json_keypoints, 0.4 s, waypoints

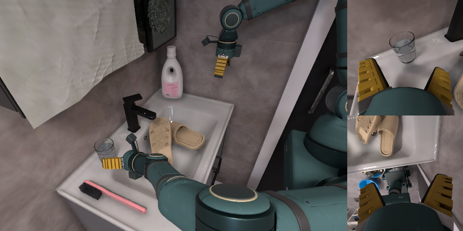R 490 -204 278, 0 0 -100, 0 -100 0, 87. L 741 203 67, 90 -16 -40, -32 -87 -38, 86. Camera 363 525 613, 34 -71 -62, -91 -42 -2
{"right": {"points": [490.1, -204.4, 397.8, 490.1, -150.9, 277.9, 490.1, -257.9, 277.8]}, "left": {"points": [632.3, 222.7, 114.9, 723.7, 157.3, 47.4, 757.7, 249.3, 87.2]}}

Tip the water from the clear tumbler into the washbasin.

{"right": {"points": [490.0, -204.2, 397.9, 490.0, -150.7, 277.9, 490.0, -257.6, 277.9]}, "left": {"points": [647.9, 219.7, 87.4, 753.8, 147.3, 60.2, 772.2, 251.5, 60.3]}}
